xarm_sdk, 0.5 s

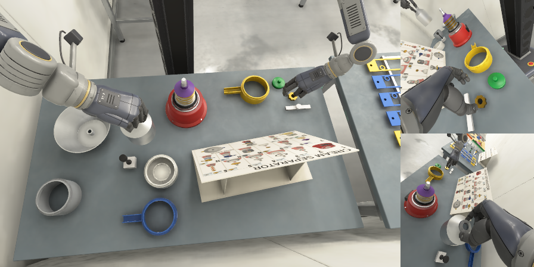R 401 -245 295, 0 -1 -100, 42 91 -1, 19, tips 15 22 124, 15 67 126, 6 45 63, -10 42 57, -22 42 52. L 381 342 72, -3 0 -100, 9 100 -1, 61, tips 15 -9 125, 24 -85 126, 6 -85 125, -10 -40 66, -22 -39 60. Base. Camera 655 -171 791, -30 13 -94, 34 94 2
right.set_servo_cartesian([400.8, -245.4, 294.8, -179.7, 0.4, 155.3])
right.set_gripper_position(166)
right.move_thumb(14.9, 22.2, 124.4)
right.move_index(14.6, 67.0, 125.5)
right.move_middle(6.5, 44.9, 63.2)
right.move_ring(-10.5, 42.1, 56.7)
right.move_little(-22.0, 42.0, 51.6)
left.set_servo_cartesian([380.7, 342.4, 71.6, -179.6, -1.8, 174.6])
left.set_gripper_position(537)
left.move_thumb(15.3, -9.1, 124.6)
left.move_index(23.7, -84.8, 125.8)
left.move_middle(6.2, -84.9, 125.1)
left.move_ring(-9.9, -40.2, 66.4)
left.move_little(-21.7, -39.2, 59.9)
base.move(0.0, 0.0, 0.0)

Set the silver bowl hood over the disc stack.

right.set_servo_cartesian([332.6, -145.5, 331.9, -179.8, 0.2, 173.4])
right.set_gripper_position(36)
right.move_thumb(16.3, 39.7, 120.2)
right.move_index(17.3, 50.2, 120.4)
right.move_ring(-10.7, 42.3, 56.4)
right.move_little(-21.5, 41.3, 51.9)
left.set_servo_cartesian([379.9, 362.0, 47.6, -179.7, 0.0, 172.2])
left.move_thumb(15.4, -8.8, 124.6)
left.move_index(23.7, -84.6, 125.8)
left.move_middle(6.2, -84.5, 124.4)
left.move_ring(-10.7, -40.3, 66.0)
left.move_little(-21.4, -39.2, 60.0)
base.move(0.1, -0.1, 0.0)
